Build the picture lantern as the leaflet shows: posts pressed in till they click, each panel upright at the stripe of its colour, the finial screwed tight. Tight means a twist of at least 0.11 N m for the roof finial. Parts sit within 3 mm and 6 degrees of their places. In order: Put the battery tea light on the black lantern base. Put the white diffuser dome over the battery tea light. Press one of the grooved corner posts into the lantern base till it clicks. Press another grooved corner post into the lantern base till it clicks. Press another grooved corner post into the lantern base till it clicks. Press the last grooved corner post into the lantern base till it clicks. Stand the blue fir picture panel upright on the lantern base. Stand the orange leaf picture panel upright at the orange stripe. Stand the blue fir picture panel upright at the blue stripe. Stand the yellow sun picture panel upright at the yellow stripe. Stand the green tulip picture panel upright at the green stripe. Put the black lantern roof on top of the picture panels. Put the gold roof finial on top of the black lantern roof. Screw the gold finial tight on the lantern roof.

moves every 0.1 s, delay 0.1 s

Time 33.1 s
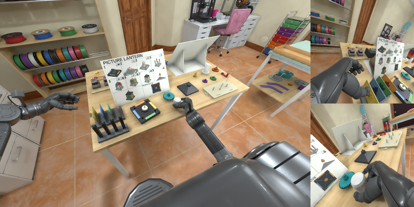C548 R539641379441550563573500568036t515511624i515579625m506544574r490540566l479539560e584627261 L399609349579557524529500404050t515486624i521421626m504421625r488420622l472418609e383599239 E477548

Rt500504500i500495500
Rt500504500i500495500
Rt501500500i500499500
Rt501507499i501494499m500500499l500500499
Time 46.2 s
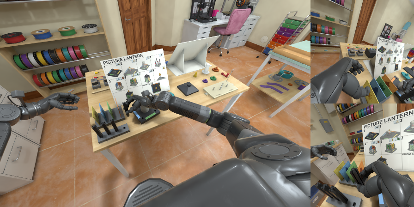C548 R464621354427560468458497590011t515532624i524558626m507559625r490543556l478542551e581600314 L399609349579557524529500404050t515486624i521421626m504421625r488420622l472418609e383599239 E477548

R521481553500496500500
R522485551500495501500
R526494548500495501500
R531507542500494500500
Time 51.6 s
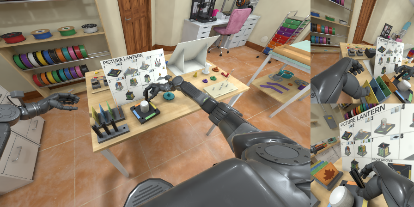C548 R489633385433560456445500584033t514523624i523571626m507570625r490540565l479539558e573598319 L400608347579557524529500404050t515486624i521421626m504421625r488420622l472418609e382599237 E477548

R520474512500500501500r500500501e508485507 L514483467
R518464510500501501500m500501500 L517480459
R511452505500502501500 L519477454
R499448494500503501500 L519476453
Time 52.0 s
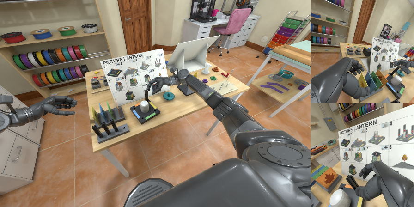C548 R495620390432559457446499584035t515522624i523572626m507572625r490540566l479539559e578592321 L405601333578557524530500405050t515486624i521421626m504421625r488420622l472418609e377597222 E477548

R490450483499504502500 L519476453
R481463471499504502500 L518478454
R475479460499504502500 L518478456
R470492454500503501500e517497492 L516481462
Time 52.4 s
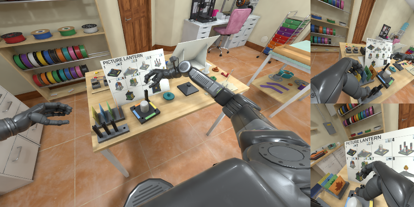C548 R488605381428557461451499587035t515522624i523572626m507572625r490540566l479539559e586588320 L412593315578557525530500405050t515486624i521421626m504421625r488420622l472418609e373590206 E477548

R469498451500503502500e513498493 L512485472
R469499453500503502500 L507491483
R469504452499503502500 L503496493
R469509453499503502500
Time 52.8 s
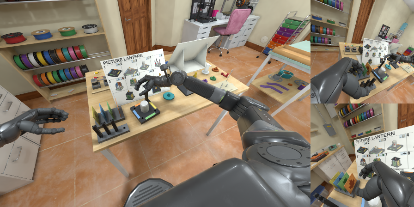C548 R476605362426556464455498589035t515522624i523572626m507572625r490540566l479539559e590588318 L415589308579557524529500404050t515486624i521421626m504421625r488420622l472418609e372585198 E477548

R470515455499503502500 L500500500500501500500
R472523458499504502500
R474531461500504501500
R478536465500504501500 L501499500
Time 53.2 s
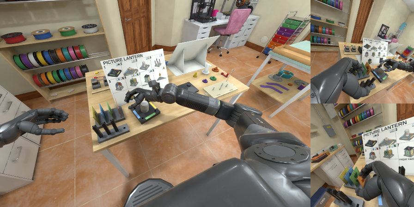C548 R464614346423554467459498591035t515522624i523572626m507572625r490540566l479539559e586598313 L415589308579557524529500404050t515486624i521421626m504421625r488420622l472418609e372585198 E477548

R480539468500503501500
R484536474500503502500
R488527481
R493516490
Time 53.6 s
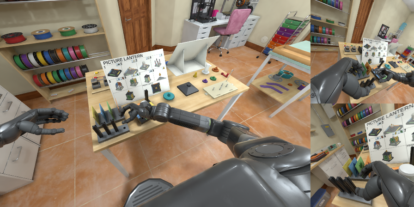C548 R457627335420553470463497593035t515522624i523572626m507572625r490540566l479539559e580612304 L416589308579557524529500404050t515486624i521421626m504421625r488420622l472418609e372585199 E477548

hold
R500502499
L501499500
hold
hold
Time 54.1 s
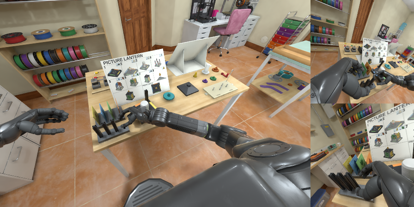C548 R456629334420553470463497593035t515522624i523572626m507572625r490540566l479539559e579613303 L416589308579557524529500404050t515486624i521421626m504421625r488420622l472418609e372585198 E477548

hold
hold
R502499501
hold
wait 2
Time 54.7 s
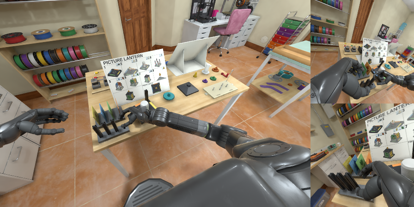C548 R456629334421553470463497593035t515522624i523572626m507572625r490540566l479539559e579613303 L416589308579557524529500404050t515486624i521421626m504421625r488420622l472418609e372585198 E477548

R495503498
R489507496
R484511494
R484511494
R486509494
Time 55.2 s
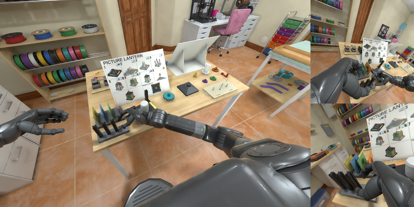C548 R452632333421553470463497593035t515522624i523572626m507572625r490540566l479539559e573617301 L416589308579557524529500404050t515486624i521421626m504421625r488420622l472418609e372585198 E477548

R489507495500501500500t500503500i500496500m500498500
R493504497t500506500i500494500m500495500
R497503499i500494500
Rt500505500i500494500m500495500
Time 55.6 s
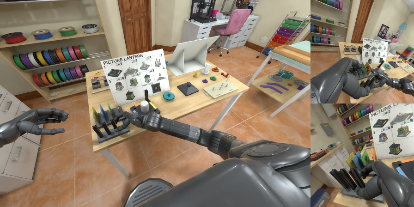C548 R448635331420553470463497593027t515526625i523567626m507569625r490540566l479539559e570619299 L416589308579557524529500404050t515486624i521421626m504421625r488420622l472418609e372585198 E477548

Rt500504500i500494500m500495500
Rt500504500i500494500m500495500
Rt500504500i500494500m500495500
Rt500505500i500493499m500495500
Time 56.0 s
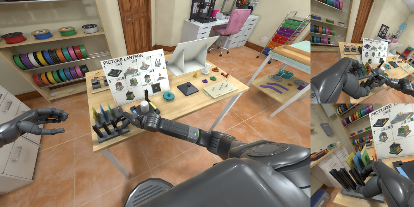C548 R447635331420553470463497593016t515531625i523560626m507563625r490540566l479539559e570619299 L416589308579557524529500404050t515486624i521421626m504421625r488420622l472418609e372585198 E477548

Rt499500500i500498499m500495500
Rm500495500
Rt500507498i500496499m500499499
Rt501513497i499494499m499499499r500500498l500500499
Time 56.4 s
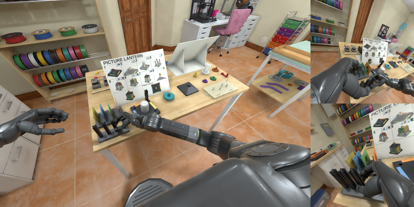C548 R447635331420553470463497593014t515529625i524558625m507558626r490540566l479539559e570619299 L416589308579557524529500404050t515486624i521421626m504421625r488420622l472418609e372585198 E477548

R501494500t501517495i499492498m499497498r500500497l500500497
R501484500i498491497m499494497l501500497
R507478502500503500500m500494497r500500497
R518478503500510500500t502514496r500500497l501501498
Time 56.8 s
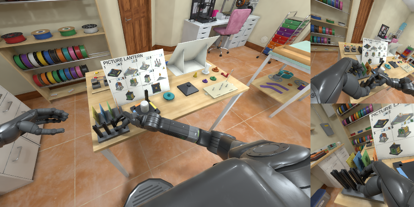C548 R448632331420553471464497593011t515532625i524558626m506559625r490540563l479539557e570619299 L416589308579557524529500404050t515486624i521421626m504421625r488420622l472418609e372585198 E477548

R530484505500517500500l500500498e513513471
R537488506500522501500r500500497l500500498
R541491507500524501500l500500498
R542493508500526500500r500501497l500501498
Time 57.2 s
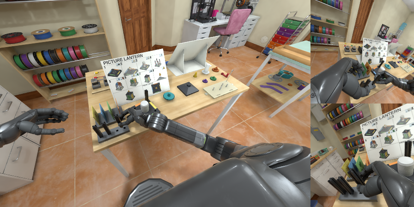C548 R459626334416553489486497599011t515532625i524558626m506559625r490540560l479540554e575625286 L416589308579557524529500404050t515486624i521421626m504421625r488420622l472418609e372585198 E477548

R541495510500526500500
R538497513500526500500e496512459
R536498515500525500500r499501498l500501498
R534499518500525500500
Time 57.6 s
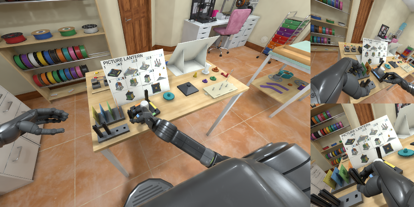C548 R474624339417553519520497598011t515532625i524558626m506559625r490541558l479541552e574629270 L416589308579557524529500404050t515486624i521421626m504421625r488420622l472418609e372585199 E477548

R533502520500526500500
R530504523500526500500t503515496r500502499
R529506526500526500500e476507487
R527507529500526500500e484503504
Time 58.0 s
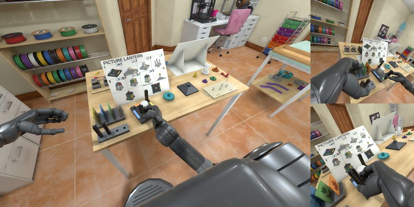C548 R487625348428553545551497586011t515532625i524558626m506559625r490543556l478541551e565633260 L416589308579557524529500404050t515486624i521421626m504421625r488420622l472418609e372585199 E477548

R526508530500525500500e490501518
R524507530500525500500e491499525
R521507526500522500500e490499523
R516504521501517500500e488499515
